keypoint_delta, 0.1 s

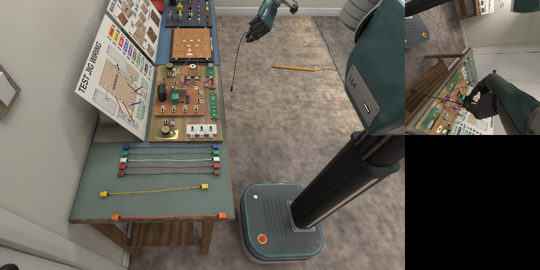R 187 549 845, -68 73 -2, 2 0 -100, 2, tips 18 35 124, 17 60 125, 7 45 63, -10 42 56, -22 42 51. Base. Camera 1550, 1 82 57, 100 -1 0

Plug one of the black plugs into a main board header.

R500500500500500495500500504t501524491i503477490m500500500r500499501l500500500 B500500500
